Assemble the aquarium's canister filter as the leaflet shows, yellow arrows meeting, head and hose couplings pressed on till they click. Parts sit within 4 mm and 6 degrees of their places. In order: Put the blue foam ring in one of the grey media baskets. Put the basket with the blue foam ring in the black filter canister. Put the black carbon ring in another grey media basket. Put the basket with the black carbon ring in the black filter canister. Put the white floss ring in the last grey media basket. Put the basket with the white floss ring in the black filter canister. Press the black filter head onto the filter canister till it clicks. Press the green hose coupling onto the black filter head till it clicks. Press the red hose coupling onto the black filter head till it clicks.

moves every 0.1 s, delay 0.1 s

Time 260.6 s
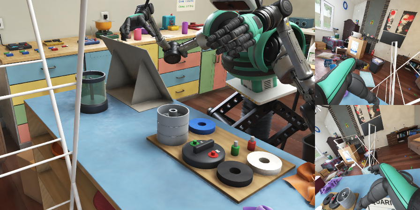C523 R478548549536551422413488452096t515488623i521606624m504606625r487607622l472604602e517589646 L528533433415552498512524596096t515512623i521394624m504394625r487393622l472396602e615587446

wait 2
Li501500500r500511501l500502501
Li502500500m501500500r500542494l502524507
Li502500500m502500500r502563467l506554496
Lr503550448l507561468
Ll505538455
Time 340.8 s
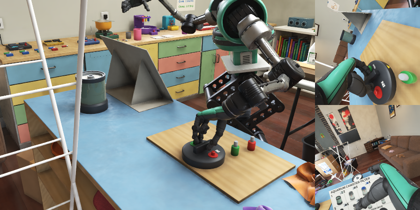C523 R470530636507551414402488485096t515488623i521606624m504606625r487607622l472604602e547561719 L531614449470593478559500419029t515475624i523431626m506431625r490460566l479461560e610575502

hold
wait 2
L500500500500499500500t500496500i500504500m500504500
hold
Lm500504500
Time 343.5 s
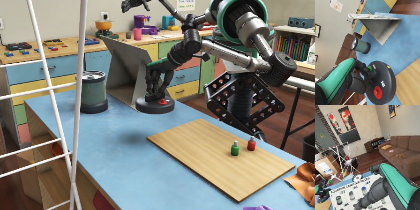C523 R470530636507551414402488485096t515488623i521606624m504606625r487607622l472604602e547560719 L489585489470593477560499420010t515466624i523441625m506441625r490459557l478459551e592564489

L460486538e469469484
L461486538
L460487538501499501500
L459487536
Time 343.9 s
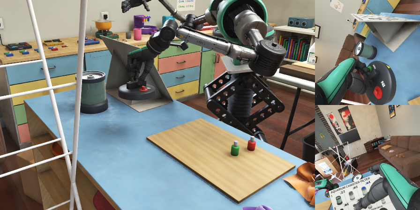C523 R470530636507551414402488485096t515488623i521606624m504606625r487607622l472604602e547561719 L475581504471593477560499420010t515466624i523441625m506441625r490458556l478458550e582553484

L460488536
L460488537500500501500
L460488538
L459489538e452449523
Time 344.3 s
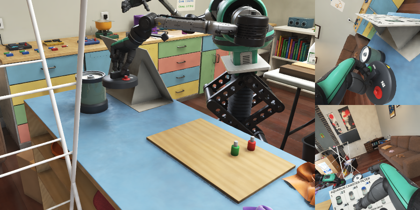C523 R470530636507551414402488485096t515488623i521606624m504606625r487607622l472604602e547561719 L456575521471593477561499420010t515466624i523441625m506441625r490458556l478458550e560522486

L458490538
L458492539
L458492539
L459495537
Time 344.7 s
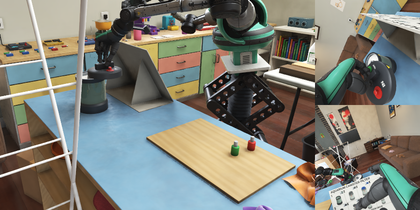C523 R470530636507551414402488485096t515488623i521606624m504606625r487607622l472604602e547561719 L440573537471593477561499420010t515466624i523441625m506441625r490458556l478458550e540509499

L466499531
L475503522
L486502511
L495499503
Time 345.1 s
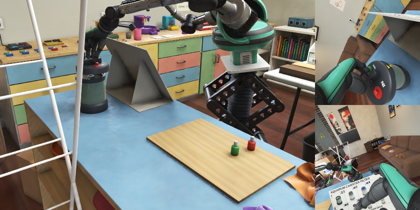C523 R469530636507551414402489485096t515488623i521606624m504606625r487607622l472604602e547561719 L427573549471593477561499420010t515466624i523441625m506441625r490458556l478458550e529509509

hold
hold
hold
hold
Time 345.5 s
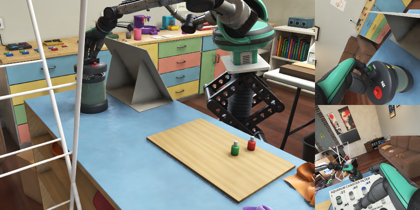C523 R470530636507551414402488485096t515488623i521606624m504606625r487607622l472604602e547561719 L427573549470593477561500420010t515466624i523441625m506441625r490458556l478458550e529508509

L498505503501501500500
L496511505502501500500
L497513504502501500500
L499510501
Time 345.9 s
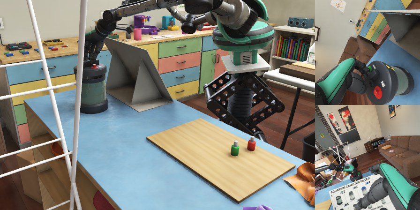C523 R470530636507551414402488485096t515488623i521606624m504606625r487607622l472604602e547561719 L425577551470593480560501420010t515466624i523441625m506441625r490458556l478458550e528511509

L501507499
L501506500
L501505500
L501505500
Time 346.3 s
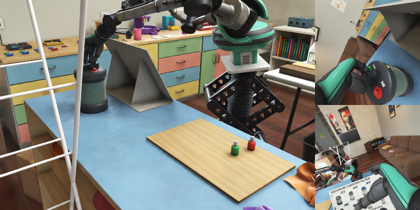C523 R470530636507551414402488485096t515488623i521606624m504606625r487607622l472604602e547561719 L425579551470593480560502420010t515466624i523441625m506441625r490458556l478458550e528512509

L501505500
hold
hold
hold
L501501500
